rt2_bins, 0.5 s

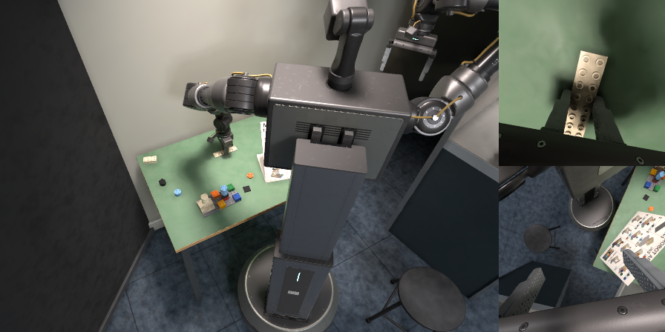R 266 -217 1426, -21 6 -98, 30 95 0, 110. L 446 426 753, 0 0 -100, 80 60 0, 31. Base. Camera -716 118 2022, 64 10 -76, 16 -99 1

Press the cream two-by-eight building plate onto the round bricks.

0 128 128 128 128 128 128 0 91 125 171 128 128 129 255 128 128 128
